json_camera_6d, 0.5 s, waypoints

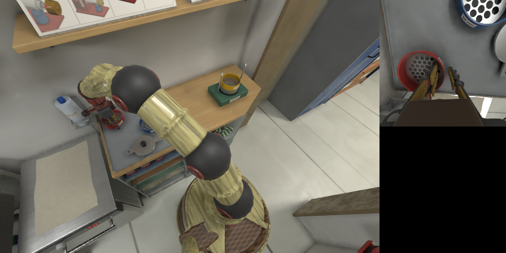R -420 -12 872, -1 52 85, 59 69 -42, 30. Base. Camera 775, 1 -53 -85
{"arm": {"position": [-0.420, -0.012, 0.872], "rotation": [0.811, -0.494, 0.313, 0.585, 0.694, -0.419], "gripper": 0.030}, "base": [0.000, 0.000, 0.000]}

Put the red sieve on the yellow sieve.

{"arm": {"position": [-0.420, -0.012, 0.872], "rotation": [0.805, -0.500, 0.318, 0.593, 0.687, -0.420], "gripper": 0.000}, "base": [0.000, 0.000, 0.000]}
